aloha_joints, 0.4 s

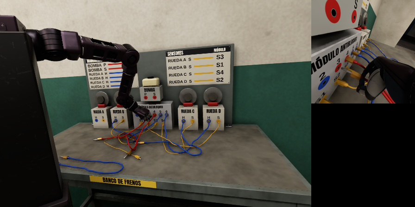R joints 71 78 -131 90 42 -65 -172, 269 -578 87, 29 -29 -91, -68 -73 1, 0, tips 14 29 90, 16 45 91, 5 38 52, -9 36 47, -18 35 43. Torso joints 885. Base. Camera -688 -199 423, 88 -41 -22, -44 -90 -7
[1.244, 1.368, -2.289, 1.579, 0.731, -1.131, -3.006, 0.00, 0.014, 0.029, 0.090, 0.016, 0.045, 0.091, 0.005, 0.038, 0.052, -0.009, 0.036, 0.047, -0.018, 0.035, 0.043, 0.885, 0.000, 0.000, 0.000]

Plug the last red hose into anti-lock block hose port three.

[1.242, 1.363, -2.288, 1.569, 0.735, -1.126, -3.009, 0.00, 0.016, 0.042, 0.083, 0.019, 0.032, 0.083, 0.005, 0.038, 0.052, -0.009, 0.036, 0.046, -0.018, 0.034, 0.043, 0.885, 0.000, 0.000, 0.000]
